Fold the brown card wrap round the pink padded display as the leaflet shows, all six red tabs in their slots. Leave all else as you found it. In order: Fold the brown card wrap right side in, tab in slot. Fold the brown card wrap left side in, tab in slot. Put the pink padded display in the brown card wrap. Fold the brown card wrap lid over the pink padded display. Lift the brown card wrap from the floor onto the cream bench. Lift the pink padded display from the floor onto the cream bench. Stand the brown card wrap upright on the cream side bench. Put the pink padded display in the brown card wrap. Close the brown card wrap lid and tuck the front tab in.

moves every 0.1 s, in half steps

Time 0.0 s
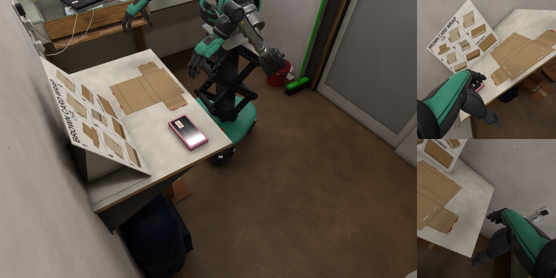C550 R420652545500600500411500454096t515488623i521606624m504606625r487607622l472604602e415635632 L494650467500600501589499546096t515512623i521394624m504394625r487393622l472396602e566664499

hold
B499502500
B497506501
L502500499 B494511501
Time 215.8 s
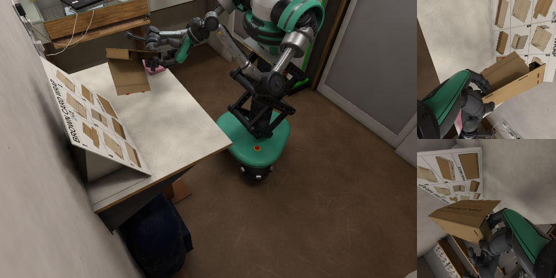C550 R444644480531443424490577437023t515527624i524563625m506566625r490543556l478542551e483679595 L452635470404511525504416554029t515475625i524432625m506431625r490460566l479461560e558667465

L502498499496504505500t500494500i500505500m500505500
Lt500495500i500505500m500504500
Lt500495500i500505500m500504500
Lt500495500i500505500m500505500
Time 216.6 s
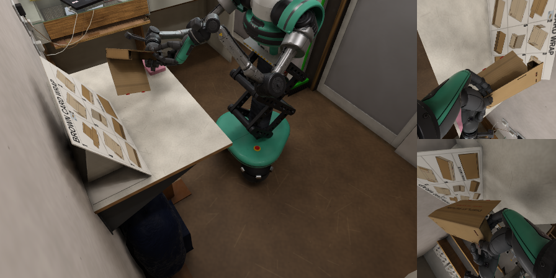C550 R444644480531443424490577437023t515527624i524563625m506566625r490543556l478542551e483679595 L452635470404510526507417555003t515462625i524445626m506443625r490460566l479461560e559668465

Lm500505500
Lt500497499i499503499m500502500
Lt501486495i498507497m500504497r500500498l500500499
Lt502475488i497512494m499509494r500500497l501500497
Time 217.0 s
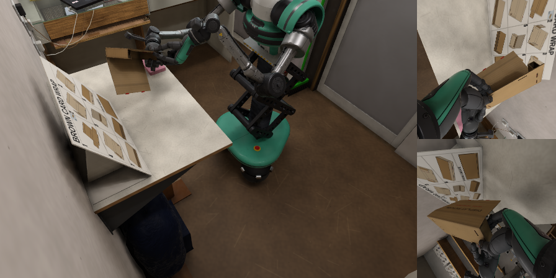C550 R444644480531442424490577437023t515527624i524563625m506566625r490543556l478542551e483679595 L452635470404510526507417555000t515461625i524447626m506446626r490460566l479461560e559668465

Lt504468483i496516492m499513492r500500497
Lt504469485r500500497l501500497
Li494515493r500500497l501500497
Li492514494m497511494r500500497
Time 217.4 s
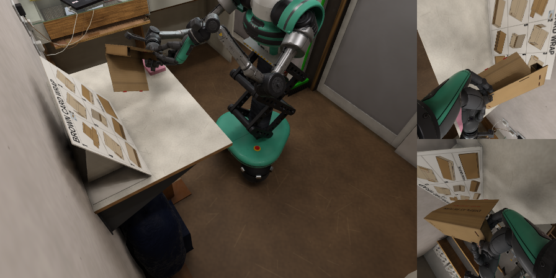C550 R444644480531442424490577437023t514527624i524563625m506567625r490543556l478542551e483679595 L452635470404510527507417555000t516459624i528449625m509448624r490460562l479461556e558668465

Rt501518495i499493498m500489496 Lt503469484r500500497l500500498
Rt500514497i499495499m500491497 Li493515493r500500497l500500498
Rt500505499i500498500m500497499 L500500500
Rt500499500i500501500m500501500 Lr500499498l500499498
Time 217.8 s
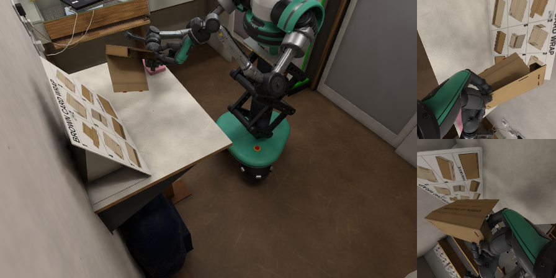C550 R444644480531443424490577437024t513526624i524564625m506567625r490543556l478542551e483679595 L452635470404510526507417555000t516458624i526448626m507447624r491460559l479461553e558668465

Ri500501500m500501500
Rt500499500i500502500m500502500
Rt500498500i500502500m500502500 Lt504470485r499499499l500499499
Rt500495500i500507500m500506500r500499501l500499501
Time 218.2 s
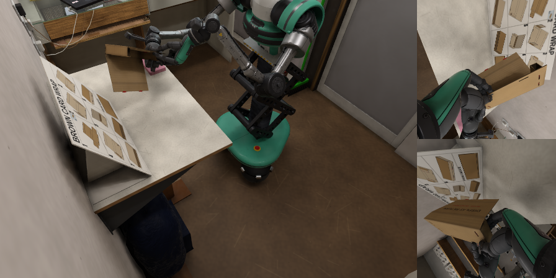C550 R444644480531443424490577437029t514524624i524566626m506570625r490543556l478542551e483679595 L452635470404510526507417555000t516458624i526448625m507447624r490459557l479460552e559668465

Rt501490500i500514500m500510500r500499502l501497503
Rt501492500i500512500m500508500r500498506l500499504 Lr500498499l500499499
Rt501495500i500506500r500499504l501498504
Rl501499505
